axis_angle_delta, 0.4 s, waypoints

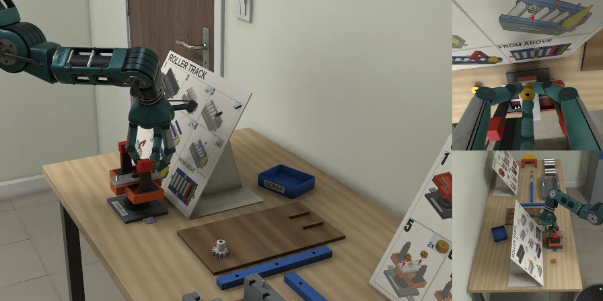R 307 -398 102, 0 0 -100, -88 -47 0, 19, tips 0 -18 152, 16 9 152, -15 9 152. Base. Camera -606 -1254 646, 75 54 -38, 59 -81 1

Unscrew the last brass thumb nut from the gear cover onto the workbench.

position: -0.1 0.8 4.2; gripper: 0.5; thumb: 0.0 1.3 -0.6; index: -1.5 -0.9 -0.8; middle: 1.6 -1.0 -0.9
base: 0.0 0.0 0.0
